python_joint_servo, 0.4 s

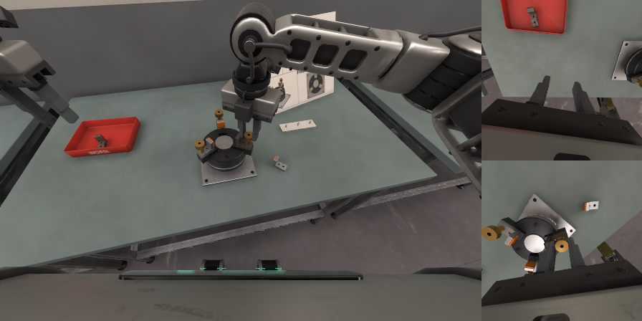R joints 88 19 -84 100 -92 97 -75, 404 -21 998, 1 -1 -100, -41 -91 1, 24. L joints 95 77 -75 111 -82 108 -146, 369 370 1083, 0 0 -100, -1 -100 0, 45. Torso joints 433. Base. Head 0 55. Camera 112 0 1295, 57 0 -82, 0 -100 0
right.servo_j([1.530, 0.324, -1.460, 1.744, -1.602, 1.686, -1.303])
right.gripper.move(0.024)
left.servo_j([1.665, 1.352, -1.316, 1.932, -1.427, 1.884, -2.545])
left.gripper.move(0.045)
torso.move(0.433)
base.move(0.000, 0.000, 0.000)
head.move(0.001, 0.961)

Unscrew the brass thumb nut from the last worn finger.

right.servo_j([1.533, 0.324, -1.463, 1.745, -1.602, 1.676, -1.949])
right.gripper.move(0.019)
